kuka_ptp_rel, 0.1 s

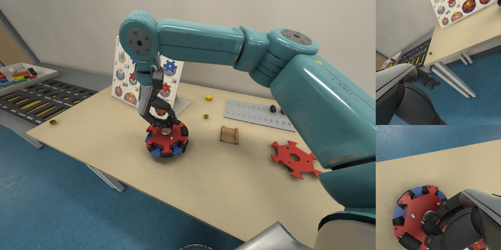R joints 119 20 -87 93 98 -95 2, 495 -87 117, -10 -57 -82, 32 76 -57, 19, tips 15 29 124, 24 64 125, 6 64 125. L joints -5 66 79 131 99 -112 13, 314 440 173, 0 0 -100, -99 17 0, 96, tips 15 13 123, 24 -101 126, 6 -106 125. Torso joints 177. Base. Head -23 44. Camera 203 -31 382, 66 -27 -70, -38 -92 0

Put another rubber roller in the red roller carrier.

R: PTP_REL {A1 -0.08, A2 -4.94, A3 -0.19, A4 -5.03, A5 -0.47, A6 -0.69, A7 -1.08}
R: GRIP(4.5)
L: PTP_REL {A1 -0.01, A2 0.08, A3 -0.06, A4 -0.04, A5 -0.02, A6 0.06, A7 0.03}
